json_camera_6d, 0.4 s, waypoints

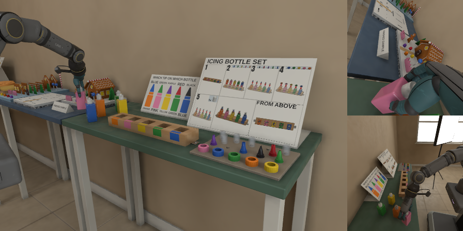R -443 -102 1189, 4 96 27, -24 -26 94, 34, tips 13 14 105, 17 61 105, 3 61 105. Base. Camera 329, -4 -96 -28
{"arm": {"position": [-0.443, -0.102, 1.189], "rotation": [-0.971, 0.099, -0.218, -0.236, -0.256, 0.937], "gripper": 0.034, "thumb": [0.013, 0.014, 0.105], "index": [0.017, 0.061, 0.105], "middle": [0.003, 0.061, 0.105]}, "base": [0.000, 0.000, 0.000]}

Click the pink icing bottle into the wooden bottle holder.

{"arm": {"position": [-0.396, -0.174, 1.133], "rotation": [-0.999, 0.036, 0.024, 0.013, -0.277, 0.961], "gripper": 0.019, "thumb": [0.016, 0.044, 0.096], "index": [0.017, 0.041, 0.099], "middle": [0.004, 0.051, 0.102]}, "base": [0.000, 0.000, 0.000]}
